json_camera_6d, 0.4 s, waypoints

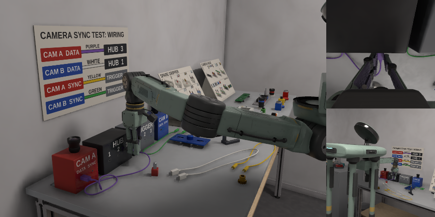R -101 145 1088, -1 97 25, 46 -22 86, 16. Base. Camera 1330, 0 -97 -25
{"arm": {"position": [-0.101, 0.145, 1.088], "rotation": [-0.888, -0.128, 0.442, 0.460, -0.220, 0.860], "gripper": 0.016}, "base": [0.000, 0.000, 0.000]}

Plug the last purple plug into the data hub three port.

{"arm": {"position": [-0.108, 0.145, 1.092], "rotation": [-0.889, -0.134, 0.437, 0.457, -0.222, 0.861], "gripper": 0.009}, "base": [0.000, 0.000, 0.000]}
